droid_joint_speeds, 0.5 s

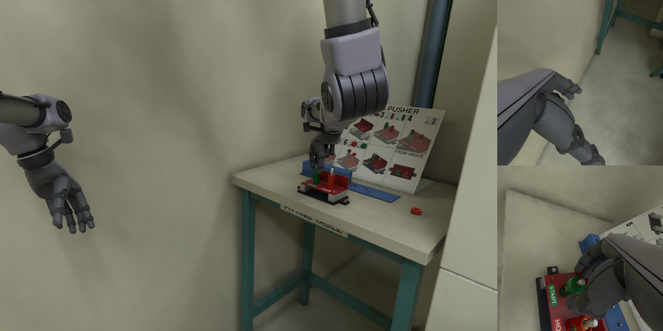R joints -3 15 85 16 -45 -1, 457 -374 950, 0 0 -100, 100 -1 0, 37, tips 15 22 124, 23 73 125, 5 73 125, -12 42 60, -27 39 55. L joints -39 6 114 21 -70 8, 129 230 934, -52 -32 -79, -84 1 54, 96, tips 15 12 123, 26 -105 124, 5 -106 125, -16 -106 122, -40 -102 103. Torso joints 730. Base. Camera -475 -109 1253, 95 -5 -30, -4 -100 1

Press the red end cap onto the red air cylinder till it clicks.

[-0.13, 0.09, 0.29, -0.18, -0.17, 0.43, 0.55, 0.000, -0.007, 0.002, -0.001, 0.003, 0.002, 0.000, 0.006, 0.002, 0.001, -0.003, 0.011, 0.001, -0.002, 0.005, 0.00, 0.00, 0.00, 0.00, 0.00, 0.00, 0.00, 0.000, 0.000, 0.000, 0.000, 0.000, 0.000, 0.000, 0.000, 0.000, 0.000, 0.000, 0.000, 0.000, 0.000, 0.000, 0.000, 0.000, 0.000, 0.000]
